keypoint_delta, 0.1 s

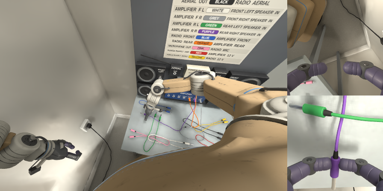R 22 672 356, -16 99 4, -27 0 -96, 7, tips 0 -12 129, 0 12 129. L -326 538 99, 11 98 18, -85 0 53, 21, tips 0 19 130, 0 -19 131. Base. Head -26 50. Camera 712, 0 77 63, 100 0 0

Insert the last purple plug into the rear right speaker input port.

R512466534500501490500501505t500506496i500491496 L500500500495500503503500498t500500500i500500500 B500500500 E500500
